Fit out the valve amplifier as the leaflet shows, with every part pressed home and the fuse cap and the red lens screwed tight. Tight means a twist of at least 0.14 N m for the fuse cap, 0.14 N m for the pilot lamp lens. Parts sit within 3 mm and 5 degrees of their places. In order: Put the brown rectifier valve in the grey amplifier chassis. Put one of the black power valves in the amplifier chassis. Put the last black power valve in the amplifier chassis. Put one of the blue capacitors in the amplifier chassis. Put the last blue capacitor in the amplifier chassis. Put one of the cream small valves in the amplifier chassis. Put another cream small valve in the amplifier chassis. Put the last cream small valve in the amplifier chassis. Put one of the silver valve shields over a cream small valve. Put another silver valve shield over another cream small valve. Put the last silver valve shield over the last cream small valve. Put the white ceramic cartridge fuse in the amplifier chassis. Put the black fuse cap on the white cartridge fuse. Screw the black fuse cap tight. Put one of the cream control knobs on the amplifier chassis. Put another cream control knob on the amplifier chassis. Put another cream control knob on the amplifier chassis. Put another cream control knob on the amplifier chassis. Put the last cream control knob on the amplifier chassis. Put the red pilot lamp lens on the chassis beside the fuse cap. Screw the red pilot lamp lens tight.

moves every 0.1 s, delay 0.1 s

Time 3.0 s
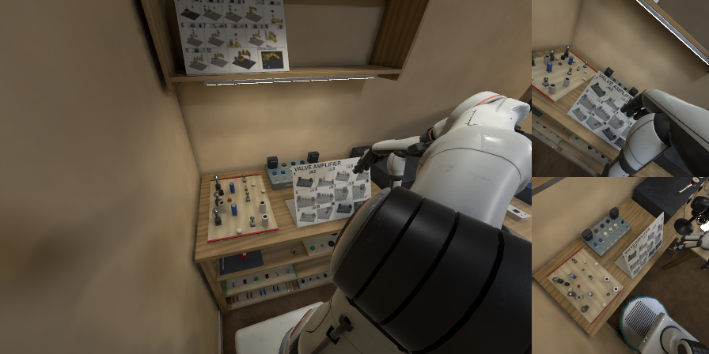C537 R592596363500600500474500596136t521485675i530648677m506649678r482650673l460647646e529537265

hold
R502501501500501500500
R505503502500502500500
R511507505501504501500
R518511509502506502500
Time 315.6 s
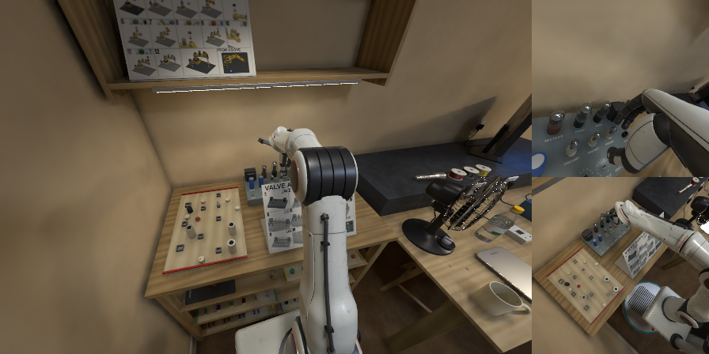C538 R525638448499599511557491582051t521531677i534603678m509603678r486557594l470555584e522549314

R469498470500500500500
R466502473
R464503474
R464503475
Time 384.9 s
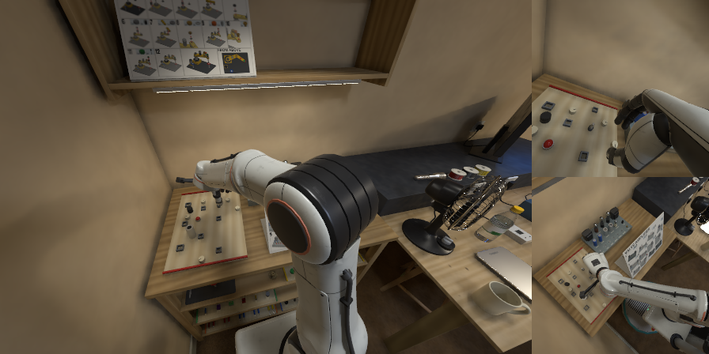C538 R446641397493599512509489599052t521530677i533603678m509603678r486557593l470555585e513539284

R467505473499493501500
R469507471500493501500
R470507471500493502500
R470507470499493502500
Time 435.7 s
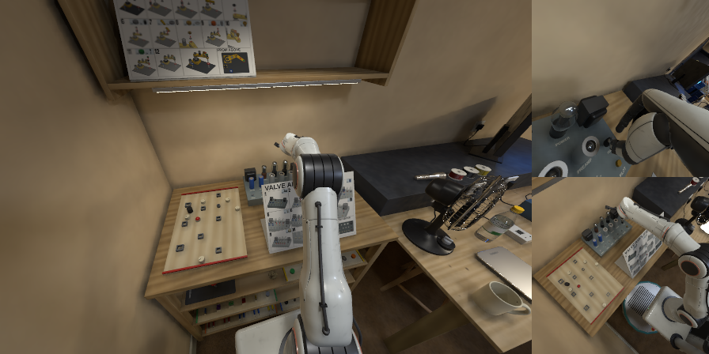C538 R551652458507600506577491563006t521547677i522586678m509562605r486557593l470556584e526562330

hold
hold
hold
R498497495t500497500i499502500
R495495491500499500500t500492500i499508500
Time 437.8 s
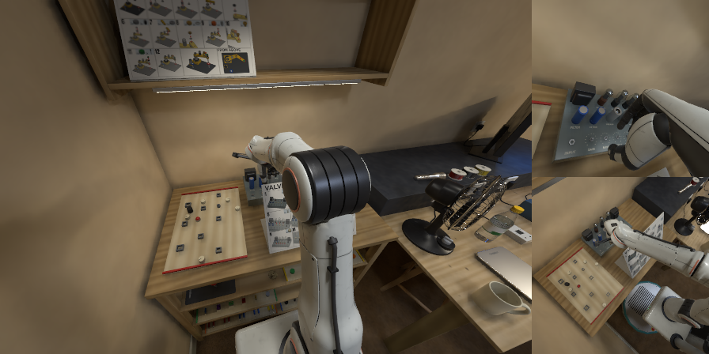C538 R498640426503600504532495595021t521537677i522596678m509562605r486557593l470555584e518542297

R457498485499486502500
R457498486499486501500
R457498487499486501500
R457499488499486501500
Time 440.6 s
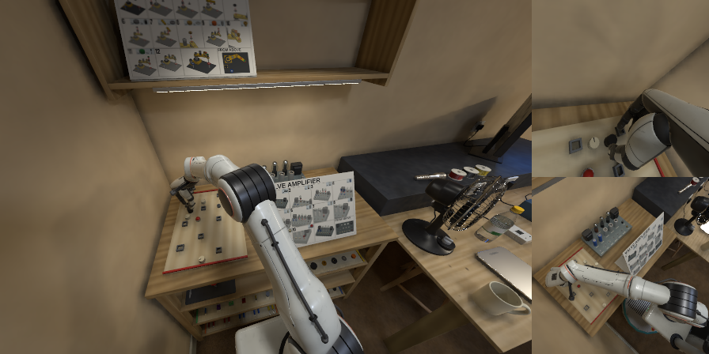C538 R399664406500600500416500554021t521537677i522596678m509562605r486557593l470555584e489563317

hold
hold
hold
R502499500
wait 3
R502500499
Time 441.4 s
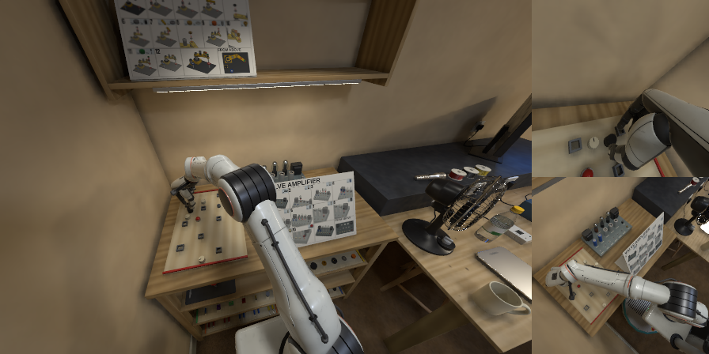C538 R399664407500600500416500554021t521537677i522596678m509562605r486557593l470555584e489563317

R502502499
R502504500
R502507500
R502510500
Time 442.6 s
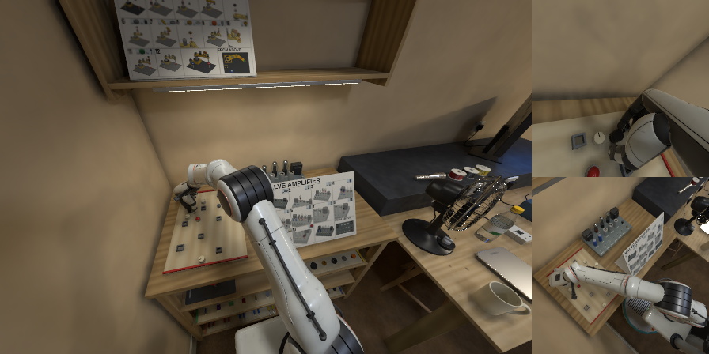C538 R400672407500600500416500554021t521537677i522596678m509562605r486557593l470555584e488565319

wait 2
Rt500506500i500495500
hold
Ri500494500
Rt500505500i500494500
Rt500504500i500494500
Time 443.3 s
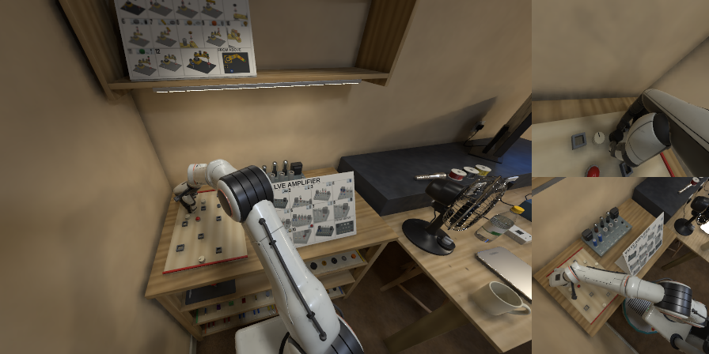C538 R400672407500600500416500554012t521543677i522590678m509562605r486557593l470555584e488565319

Rt500500499i500498500
Rt500503499i500495499m500500498r500501499l500501499
Ri501496498m500500496r500501497l500501497
Rt501506499i501495498m500500495r500500496l500500496
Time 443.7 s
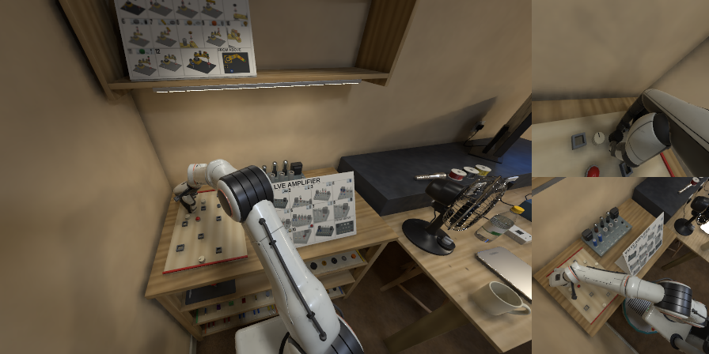C538 R400672407500600500416500554011t521543677i522588679m509562604r486557593l470556584e488565319

Rm500500495r500500496l500500496
Rt500505499m500500496r500501496l500501497
hold
hold
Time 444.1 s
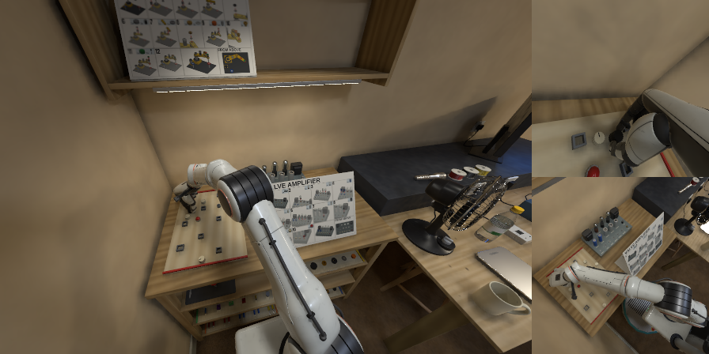C538 R400672407500600500416500554011t521543677i522587678m509562598r486558588l470557579e488565319

R501498499t501509498i501493498m500500499r500501499l501500499
R501496499t501513497i501489497m500500496r500501497l500501497
R501494499t502514497i502488497r500501496
R502493499i502487497m500500496r500501496l500501497
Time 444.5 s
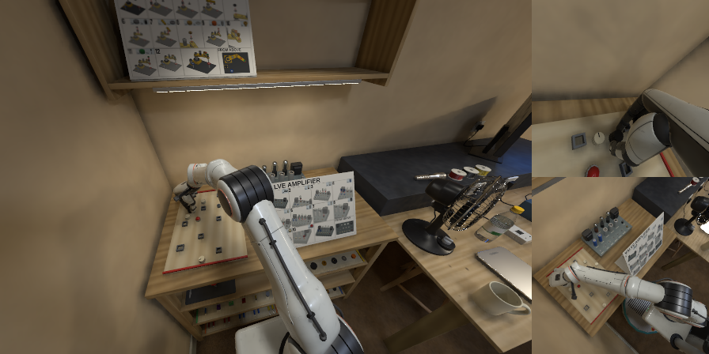C538 R400672407500600500416500554010t521544677i522587678m509563597r486559586l470557578e488565318

R502491500m500500496r500501496l500501497
R502488500m500501496
R506482500500502500500t501513496r499501497l500501498
R514477501500505500500
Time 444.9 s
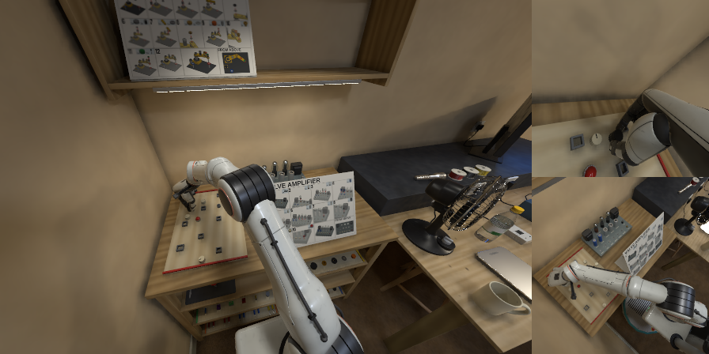C538 R400668407500600500416500554009t521544677i522587679m510563591r486560581l469559574e489564318

R525474503500508500500
R533474504500511500500
R535478504500513500500
R533484504500514500500
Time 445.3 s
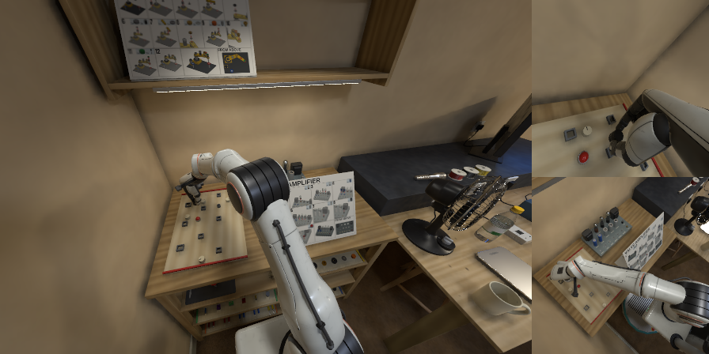C538 R411657408499600501425499566010t521545676i522587679m510564590r485560580l469559572e495557313

R532488504500514499500
R531490504500515499500
R531491504500515499500
R530492504500515499500
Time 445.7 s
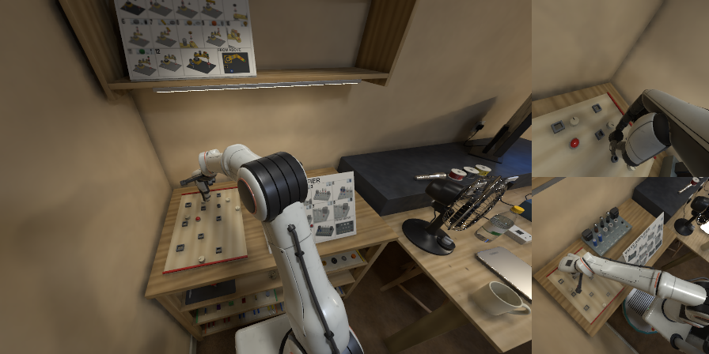C538 R424652410499600501441499581010t521545676i522587679m510564590r485560580l469559572e501550307

R530492504500515498500
R530492504500515498500
R530492504500515499500
R530492505500515499500
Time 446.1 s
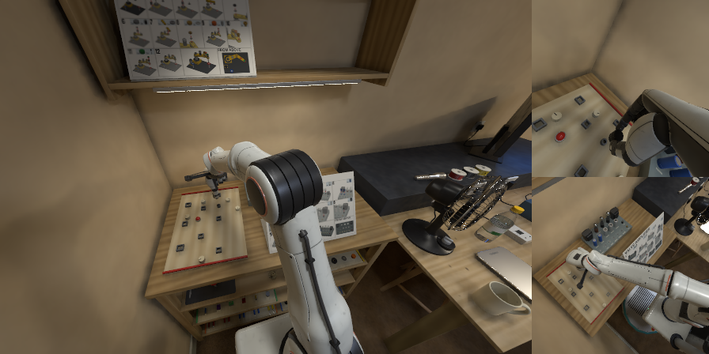C538 R437649412499600501461499592010t521545676i522587679m510564590r485560580l469559572e505547303

R530492504500515498500
R531492504500516498500
R531492504500516499500
R530492505500515499500
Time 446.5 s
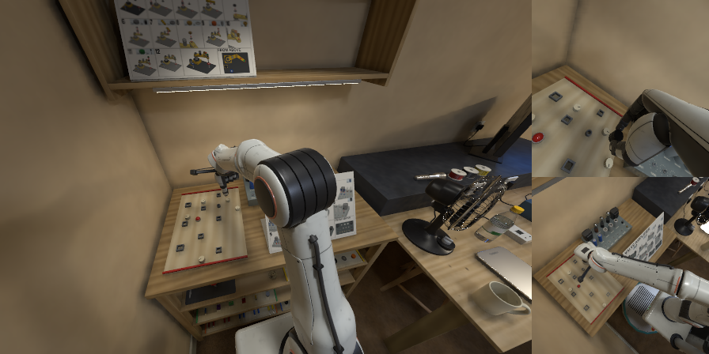C538 R448646414500600501480499598010t521545676i522587679m510564590r485560580l469559572e509544299

R530492505500515499500
R530493504500515499500
R531492504500515498500
R532492505500515498500t502513497m500500499r500501499
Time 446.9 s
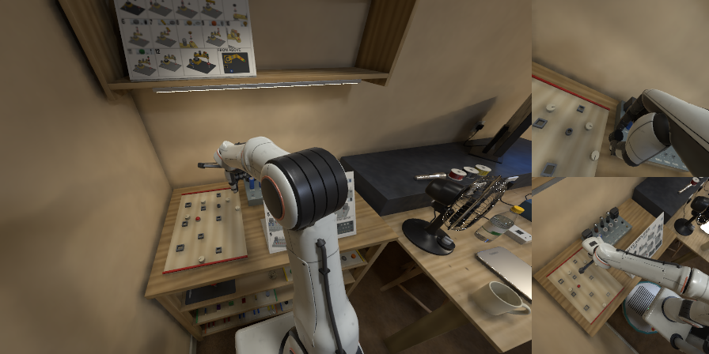C538 R462643416499600501505499600010t521545676i522587679m510564590r485560580l469559572e511543297

R535495507500515499500
R539497509500514499500
R541499510500514499500
R543499512500514499500
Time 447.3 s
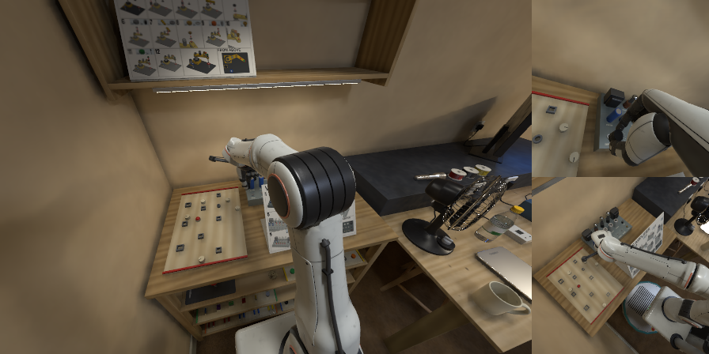C538 R477641420500600501527499596010t522545677i522587679m510564589r486561579l469559572e513542297

R545499512500514499500
R544498513500513499500
R544498513500513499500
R543499512500513499500
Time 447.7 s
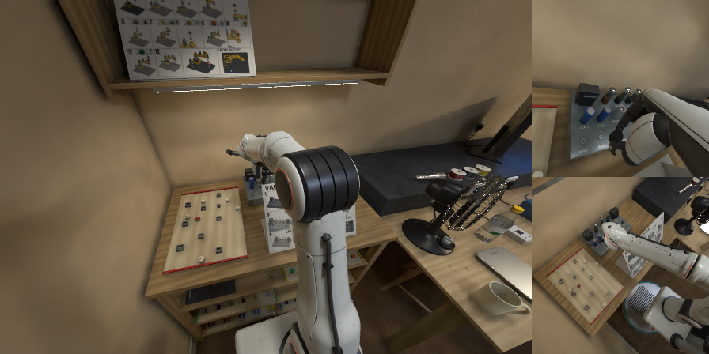C538 R496641426500600500546500589010t522545677i522587679m510564589r486561579l469559572e516543300

R543498512500514499500
R543498511500514499500
R542498512500513499500
R542499513500512499500
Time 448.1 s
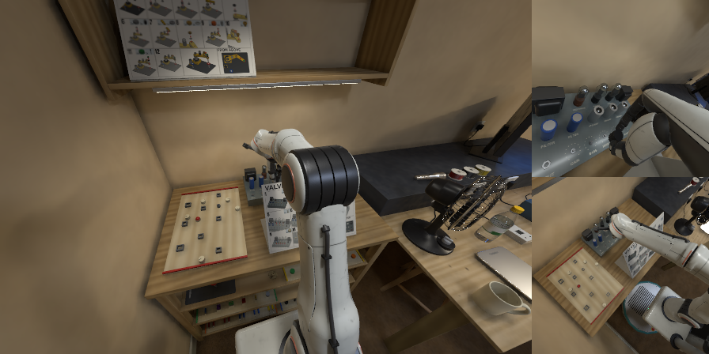C538 R512640430500600500561500579010t522545677i522587679m510564589r486561579l469559572e519545305

R542501515500510499500
R540502517501507499500
R539504518501505499500
R539505519500504499500
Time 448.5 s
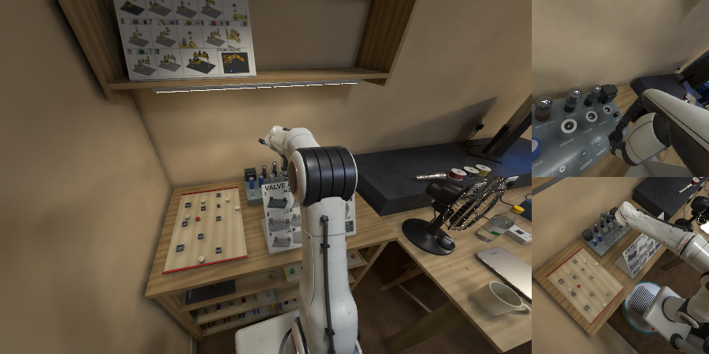C538 R531641439500600500572500569010t522545677i522587679m510564589r486561579l469559572e521548312

R539506520500503499500
R538506520501503499500
R534507522501503499500
R527508523501503499500
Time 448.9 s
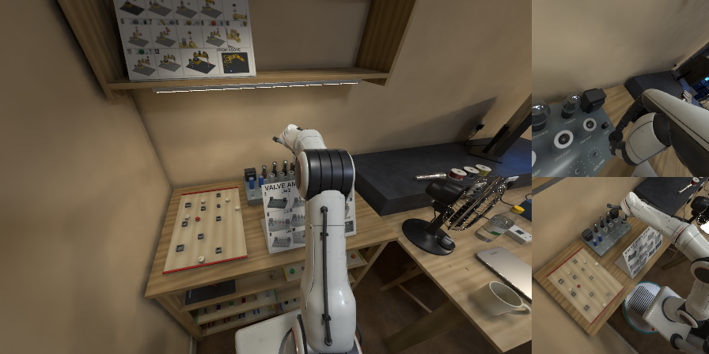C538 R547644448500600499576500565010t522545677i522587679m510564589r486561579l469559572e525554321

R513511523
R501512521
R497511513
R498509505
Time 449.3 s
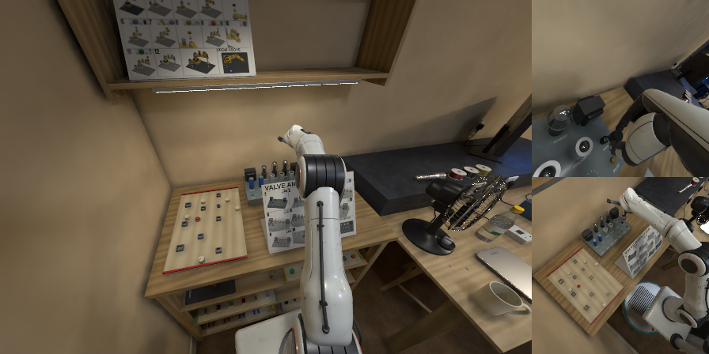C538 R552649457501600499577500563010t522545677i522587679m510564589r486561579l469559572e528563331

R499504501
hold
R499499499501500500500
hold
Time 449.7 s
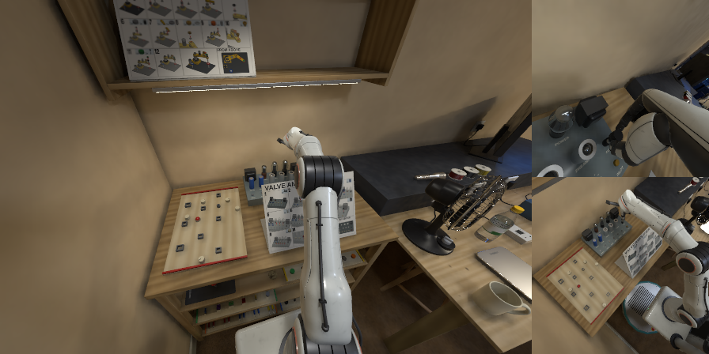C538 R552651458501600499577499564010t522545677i522587679m510564589r486561579l469559572e528564332

hold
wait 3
R499499499
hold
hold
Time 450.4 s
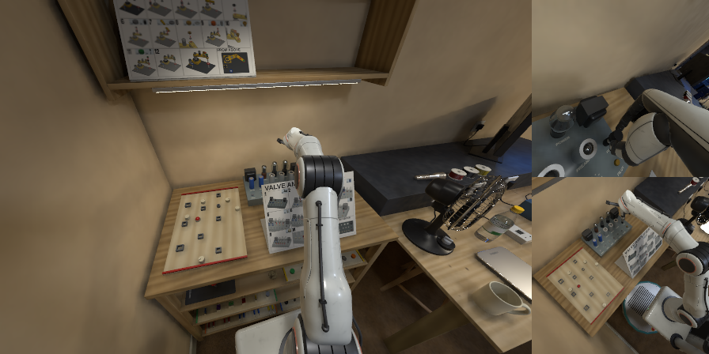C538 R552651458501600500577499564010t522545677i522587679m510564589r486561579l469559572e527564332

hold
R499500499
R499501498500501501500
R499503498
R500503499t503513497
R499504499
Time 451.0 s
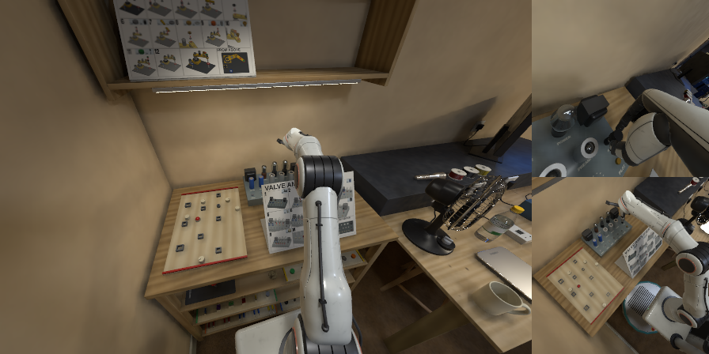C538 R551652458500600500578500563010t522545677i522587679m510564589r486561579l469559572e527564332

R499503499
R500503499
R500503499
R500504499
